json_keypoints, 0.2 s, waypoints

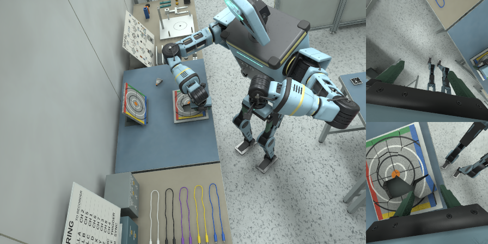R 400 -115 904, -22 -26 -94, -76 65 0, 65. L 419 271 1172, -1 0 -100, 0 -100 0, 110. Base. Camera 985 688 2158, -29 -52 -80, -75 64 -15
{"right": {"points": [427.2, -83.7, 1017.0, 432.5, -142.9, 904.5, 368.3, -87.9, 904.3]}, "left": {"points": [419.3, 271.3, 1291.7, 418.5, 206.3, 1171.7, 418.5, 336.3, 1171.6]}, "base": [0.0, 0.0, 0.000]}

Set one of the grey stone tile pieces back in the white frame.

{"right": {"points": [429.8, -93.8, 1029.0, 433.0, -152.7, 916.3, 371.1, -95.2, 916.1]}, "left": {"points": [419.3, 271.3, 1291.5, 418.5, 206.2, 1171.5, 418.5, 336.2, 1171.5]}}
